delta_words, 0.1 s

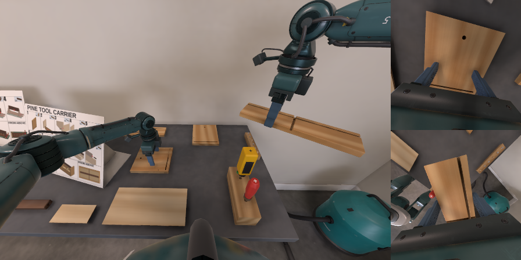R 221 214 332, 0 100 0, 60 0 80, 75. L -200 523 448, 0 100 0, 2 0 100, 80. Base. Head 2 39. Camera 556, 0 63 78, 100 0 0

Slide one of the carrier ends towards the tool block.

R right 0 tipaway 0 close 10 L left 1 down 13 B500500500
